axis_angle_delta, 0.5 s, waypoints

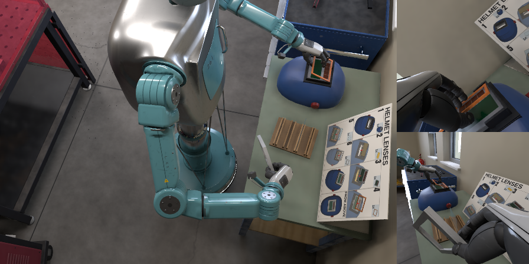R 367 -246 1083, -37 46 -81, 78 62 0, 0, tips 15 39 123, 21 52 124, 5 52 125. L 478 266 1012, 31 -2 -95, -95 -2 -31, 25, tips 16 -39 124, 21 -82 127, 4 -77 125. Base. Camera 275 -651 2244, -15 38 -91, 97 24 -6

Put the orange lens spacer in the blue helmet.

right position: 0.0 0.0 0.0; thumb: 0.5 3.5 -2.0; index: -0.2 -2.2 -1.2; middle: 0.0 -1.2 -0.6
left position: -0.3 0.1 -0.9; rotation: -0.01 0.83 0.56 0.1; gripper: 2.4; thumb: 0.0 0.0 0.0; index: 0.0 0.2 0.0; middle: 0.0 0.0 0.0
